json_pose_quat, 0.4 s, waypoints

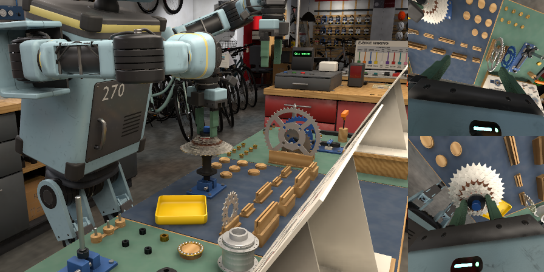R 352 29 179, 1 0 -100, 95 -32 0, 42. L 464 238 358, 0 0 -100, 0 100 0, 110. Camera 833 -931 451, -44 86 -26, 89 45 0
{"right": {"position": [0.352, 0.029, 0.179], "rotation": [0.000, -0.812, -0.583, -0.004], "gripper": 0.042}, "left": {"position": [0.464, 0.238, 0.358], "rotation": [0.000, 0.000, 1.000, 0.000], "gripper": 0.110}}

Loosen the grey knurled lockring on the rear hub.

{"right": {"position": [0.353, 0.029, 0.179], "gripper": 0.034}}
